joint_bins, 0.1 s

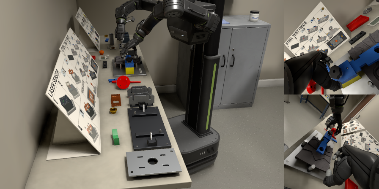R joints 115 85 -118 129 100 -51 -18, 399 -246 136, 0 -1 -100, 53 85 -1, 20, tips 13 17 90, 14 62 92, 5 37 62, -8 34 55, -18 33 50. L joints 116 15 -122 119 58 -59 104, 456 -21 110, 0 0 -100, -97 25 0, 58, tips 13 -4 104, 17 -75 105, 3 -75 105, -11 -76 102, -23 -75 92. Torso joints 682. Base. Camera 1083 1339 644, -41 -78 -47, -89 47 0

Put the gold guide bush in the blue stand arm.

128 128 128 128 128 128 128 64 128 128 128 128 128 128 128 128 128 128 128 128 128 128 128 131 130 130 128 133 127 124 207 128 128 128 128 128 128 128 128 128 128 128 128 128 128 128 128 128 128 128
